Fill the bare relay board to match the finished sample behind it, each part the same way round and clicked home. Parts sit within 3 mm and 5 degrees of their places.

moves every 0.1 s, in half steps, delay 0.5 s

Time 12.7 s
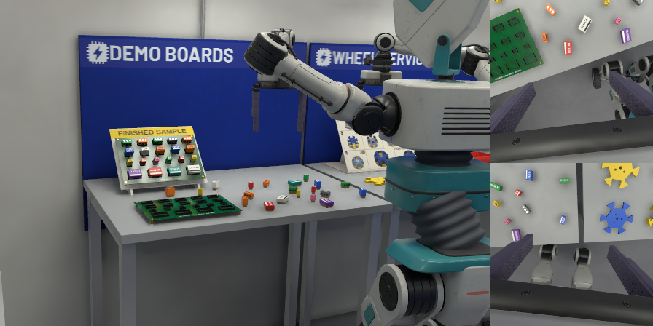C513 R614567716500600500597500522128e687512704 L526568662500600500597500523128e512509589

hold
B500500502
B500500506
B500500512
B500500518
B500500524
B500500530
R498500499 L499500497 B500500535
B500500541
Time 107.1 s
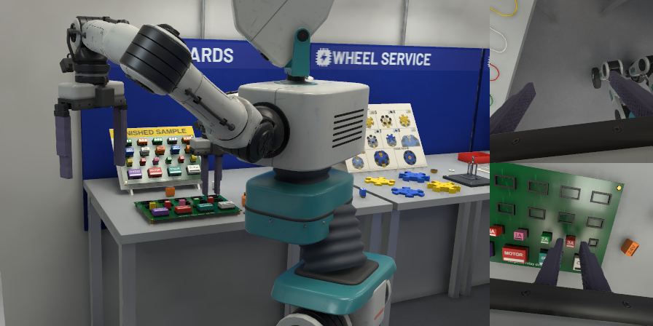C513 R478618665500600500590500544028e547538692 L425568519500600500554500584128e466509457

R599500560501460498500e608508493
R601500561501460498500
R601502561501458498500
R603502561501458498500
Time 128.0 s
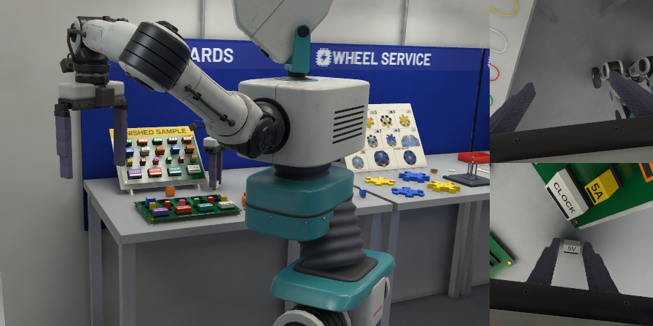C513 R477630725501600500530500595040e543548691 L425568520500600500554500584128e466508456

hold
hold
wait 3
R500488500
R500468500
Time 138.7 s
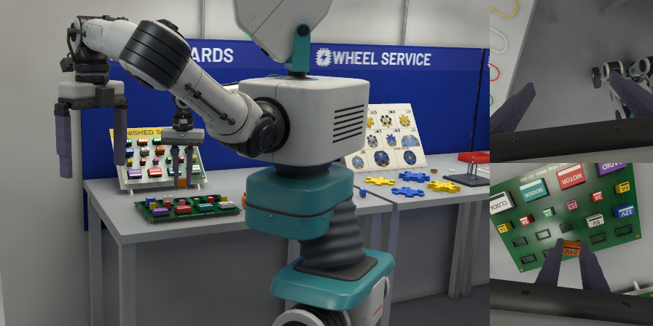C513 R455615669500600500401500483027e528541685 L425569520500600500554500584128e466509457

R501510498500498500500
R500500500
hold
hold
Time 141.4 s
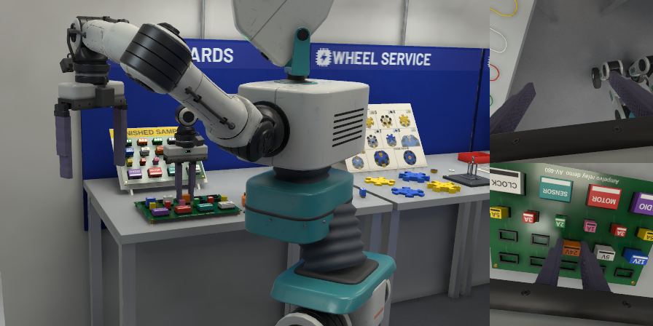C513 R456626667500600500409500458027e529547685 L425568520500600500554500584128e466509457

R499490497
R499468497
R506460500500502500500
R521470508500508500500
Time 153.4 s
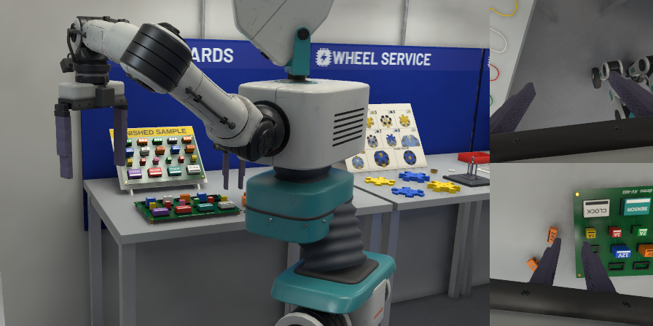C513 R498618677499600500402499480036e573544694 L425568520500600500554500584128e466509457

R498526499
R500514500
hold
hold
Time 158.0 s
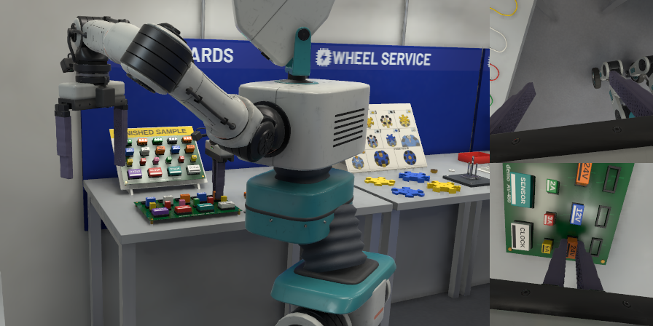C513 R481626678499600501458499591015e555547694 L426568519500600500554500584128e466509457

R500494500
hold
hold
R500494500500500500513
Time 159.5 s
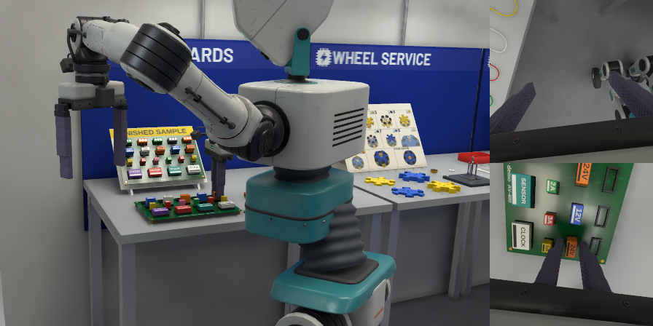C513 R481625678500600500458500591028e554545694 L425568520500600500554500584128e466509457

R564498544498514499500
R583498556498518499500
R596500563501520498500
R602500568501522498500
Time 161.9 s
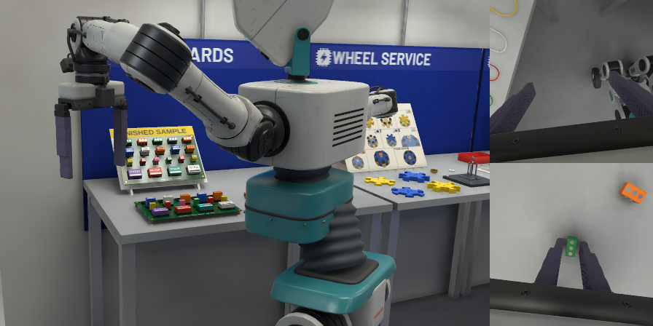C513 R546630720500600500504500600028e609546682 L425568520500600500554500584128e466509457

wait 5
R500488500
R500468500
R493454497
R482452491500498500500
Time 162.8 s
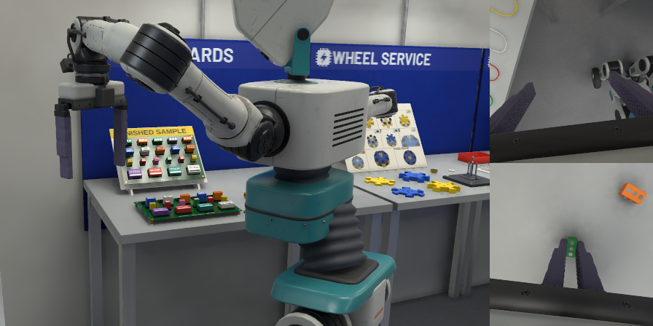C513 R546630720500600500504500600015e608547682 L425568520500600500554500584128e466509457

R462456483500494500500
R440464472500492500500
R420476463501492498500
R404486454500490500500
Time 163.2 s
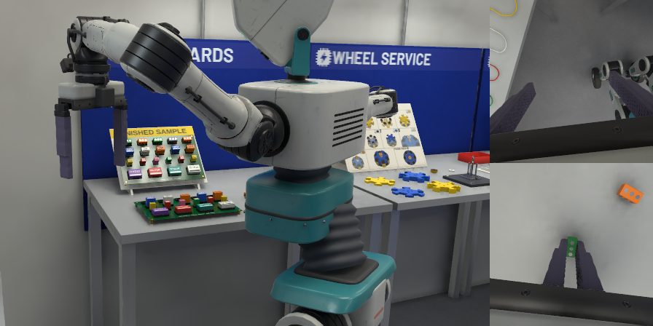C513 R546625720500600500504500600015e609546681 L425568520500600500554500584128e466509457

R393494450500488500500
R389498448500486500500
R387500448499486502500e405496530
R385500447499488502500e399496523
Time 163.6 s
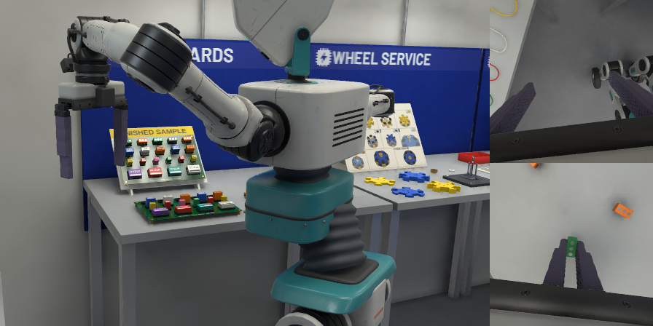C513 R536616715500600500500500600015e602546685 L425568520500600500554500584128e466509457

R385500447499488502500e393498516
R385500447499488502500e391500505
R387500448499488502500e389500498
R388502446499486502500e388500489
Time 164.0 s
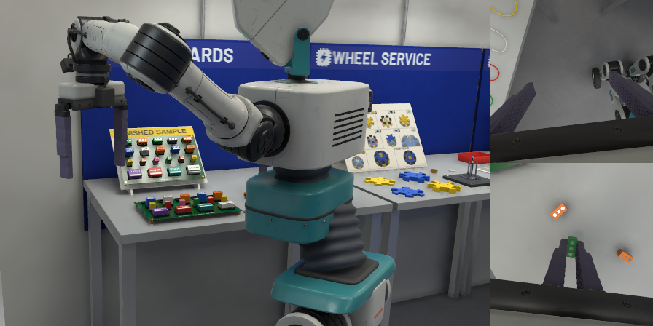C513 R512615705501600500490500600015e583546693 L425568520500600500554500584128e466509457

R385502447501486503500e388500478
R385500447501488503500e388498467
R387500448501488503500
R387500448501486503500
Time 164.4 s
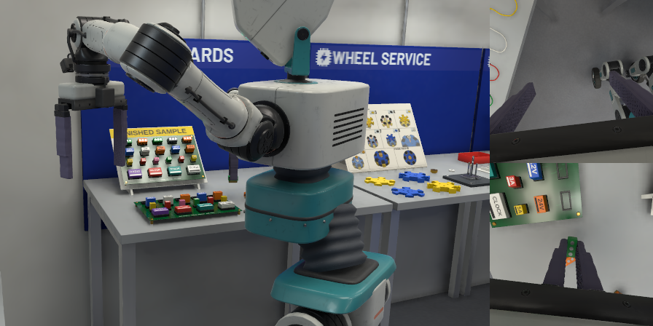C513 R487615693501600500481500598015e558546694 L425568520500600500554500584128e466509457

R389500448502486501500
R392500452502488501500
R405504459501490503500
R423514466501490503500
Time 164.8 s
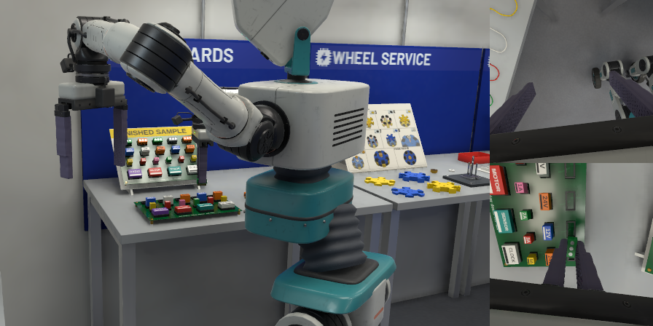C513 R462615681501600500472501596015e533546687 L425568520500600500554500584128e466509457

R445528476
R465544486501496503500
R480540496
R493520502
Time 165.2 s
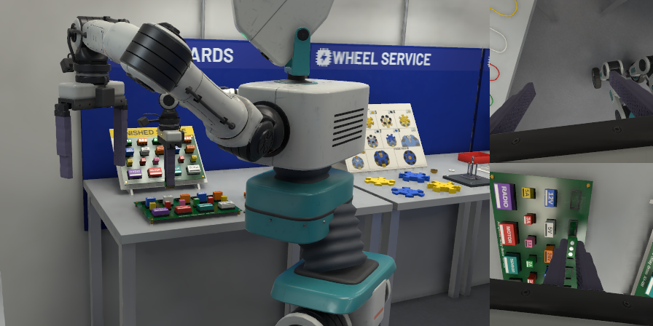C513 R438615670501600500462501593015e510547671 L425568520500600500554500584128e466509457

hold
hold
hold
R498506499
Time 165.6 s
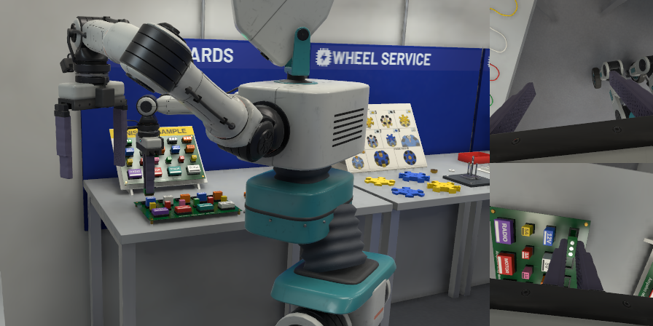C513 R427622665501600500458500591015e502551660 L425568519500600500554500584128e466509457

R498514499
R499512502
R500510504
R502512501
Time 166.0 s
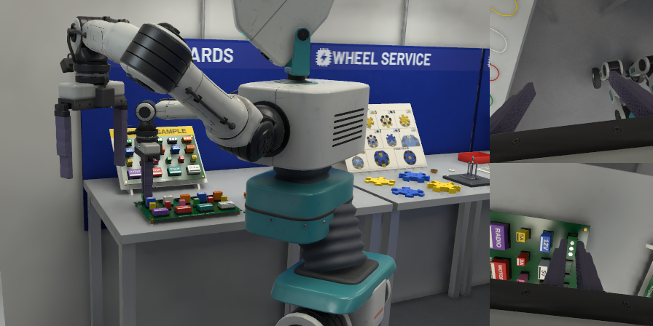C513 R427624665500600500458500591015e502551661 L425568520500600500554500584128e466509457

R504516495
R503516497
R503524499
R504530500e497510497
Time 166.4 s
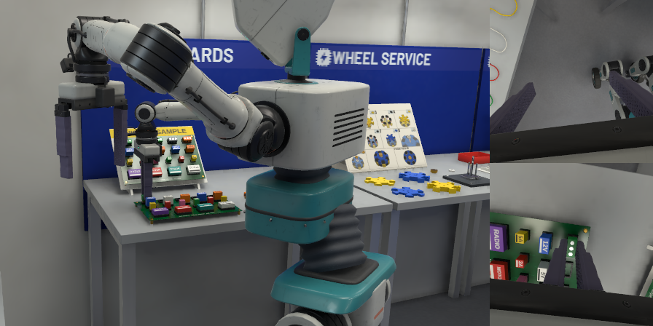C513 R427625665500600500458500591015e502552660 L425568519500600500554500584128e466509457

R504530500e499508497
R503522499e500504500
R502514501
R500504500
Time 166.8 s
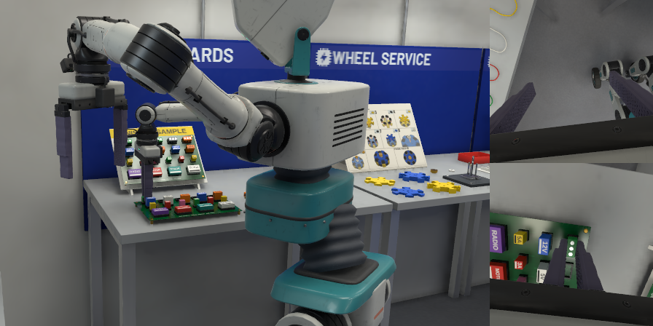C513 R427626665499600501459499591015e502553661 L426568519500600500554500584128e466509457

R500496500
hold
hold
R498496499500500500513
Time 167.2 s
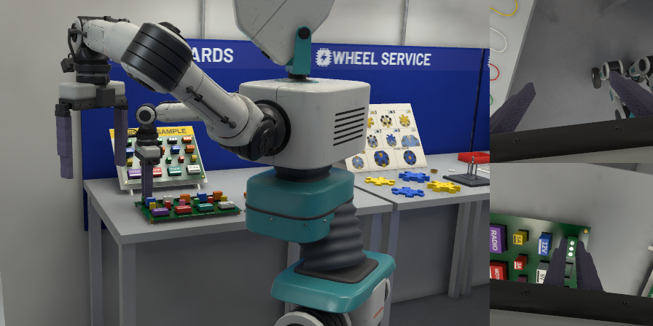C513 R427626665500600500458499591015e502552660 L426568519500600500554500584128e466509457

hold
hold
R500496500
R502496501
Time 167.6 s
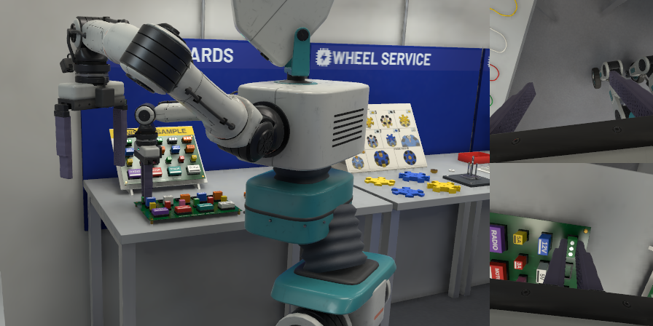C513 R427626665500600500458500591015e502552660 L425568520500600500554500584128e466509457

R499480502
R501462503
R513464505500504500500
R528476511500510500500
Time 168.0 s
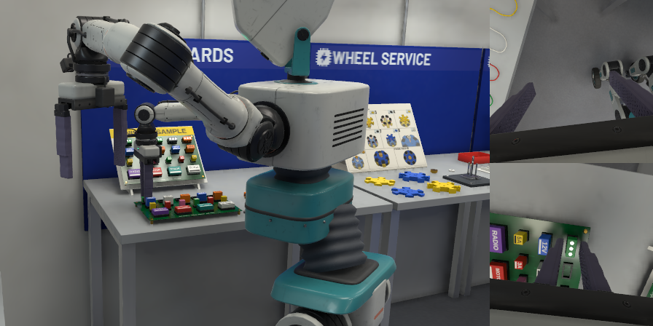C513 R427625665500600500458500591028e501551660 L425568520500600500554500584128e466509457

R548490521500518500500
R568498529498526499500
R589500537498536499500
R603500544498542499500e596492578
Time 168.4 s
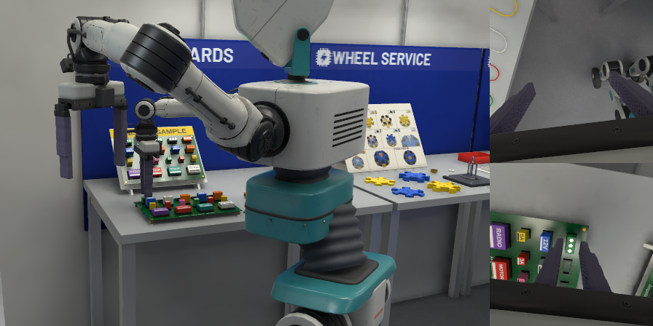C513 R428619666500600500460500591028e503548662 L425568519500600500554500584128e466509457

R610500547498542499500
R613500546499542497500
R613500546499544497500
R612502548499544497500
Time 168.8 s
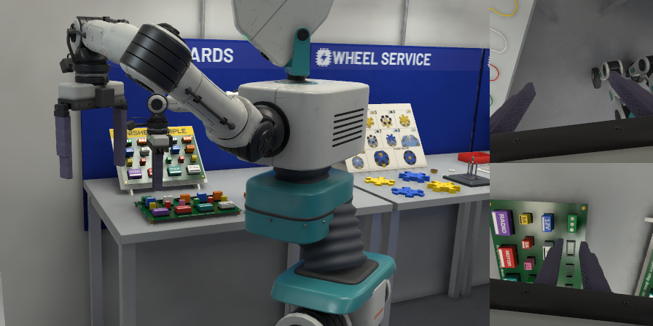C513 R439618670500600500474499597028e517548677 L425568520500600500554500584128e466509457

R614502549499544497500
R612500548498544499500
R609500546498542499500e606494509
R601502544499540497500e596492501
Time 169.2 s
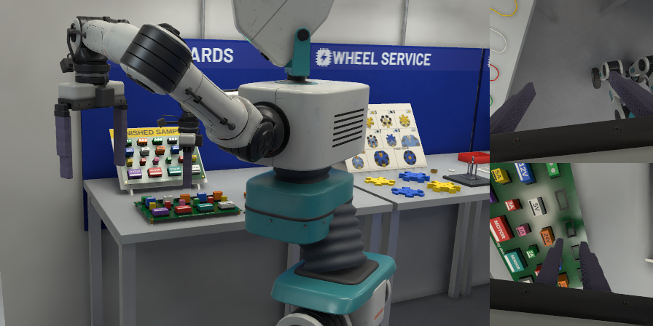C513 R463618680499600501506499600028e541547691 L425568520500600500554500584128e466509457

R585506535499536497500
R566510528499528497500
R544516519501516498500
R525524512501508498500
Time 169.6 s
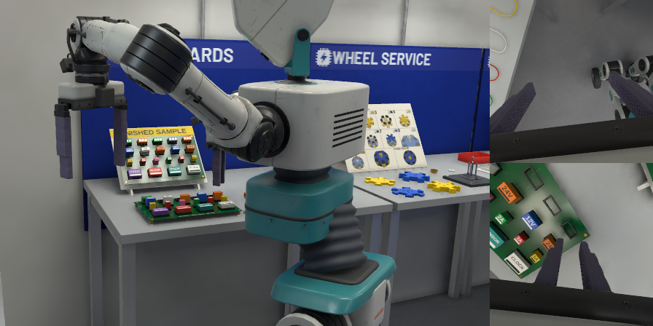C513 R487618691499600500538500592028e566547695 L425568520500600500554500584128e466509457

R511536504
R504544501500502500500
R500538500
R500526500
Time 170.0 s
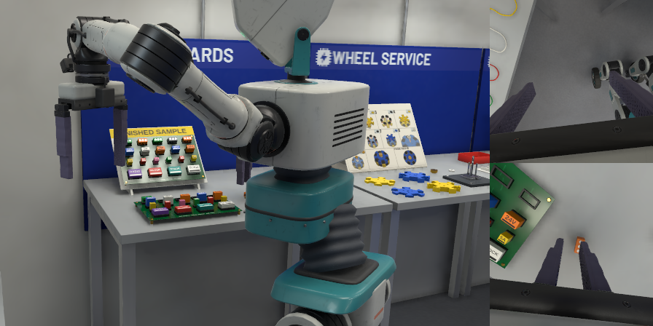C513 R505619698500600500559500580028e580547693 L425568520500600500554500584128e466509457

R498514499
R500504500
hold
hold
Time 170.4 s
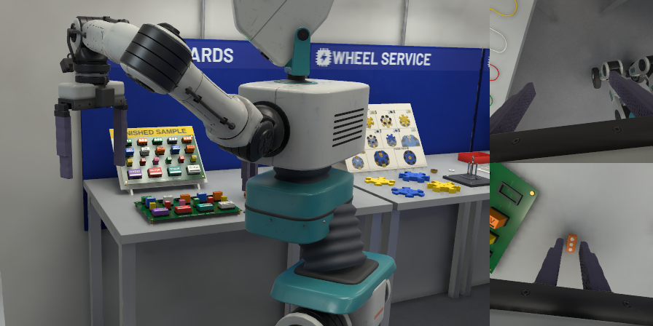C513 R507627699500600500562500579028e581549693 L425568520500600500554500584128e466509457

R500500500500500500472
hold
hold
hold
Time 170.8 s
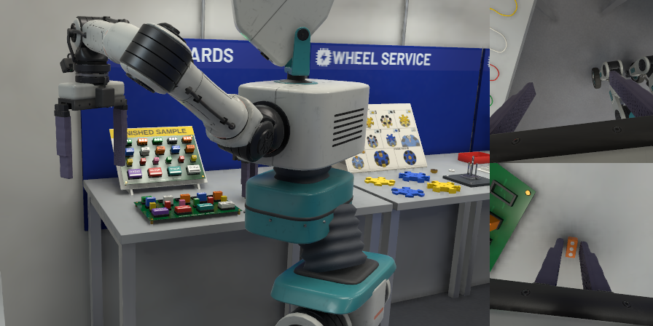C513 R507630699500600500562500579028e581549693 L425568520500600500554500584128e466509457

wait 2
R500496500
R500478500
R496460499
R487452495500494500500
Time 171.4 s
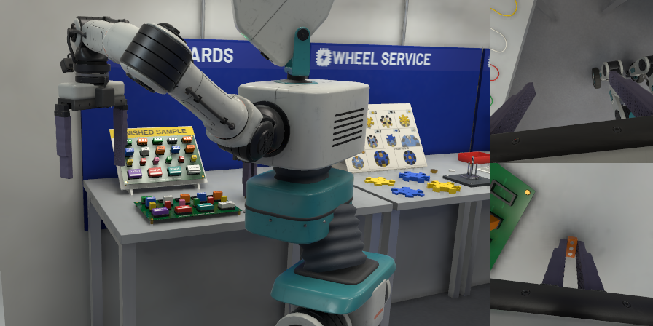C513 R507630699500600500562500579015e581549693 L425568520500600500554500584128e466509457

R474454490500486500500
R452460481500478500500
R432470471499470497500e430488509
R411480463501460498500e410490506
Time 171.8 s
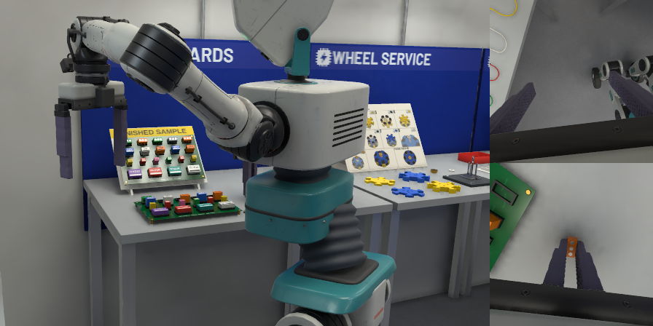C513 R507625699500600500562500579015e581548693 L425568520500600500554500584128e466509457

R398490458500452500500e399496499
R393498454499450502500e394500491
R390500453499450502500e393500482
R389500455501450503500e391498472
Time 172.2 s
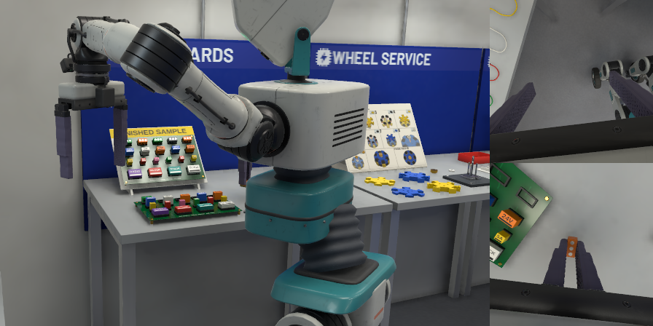C513 R499617696500600500551500586015e572546694 L425568520500600500554500584128e466509457

R389500455501450503500e392498462
R393500456501450503500
R400504459501452503500
R417512466501460503500
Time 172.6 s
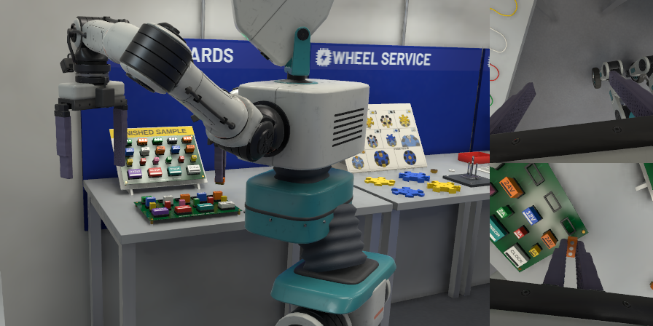C513 R474615685501600499513500599015e548546692 L425568520500600500554500584128e466509457

R435522475501468503500
R456536485501480503500
R474544490499490502500
R488530498
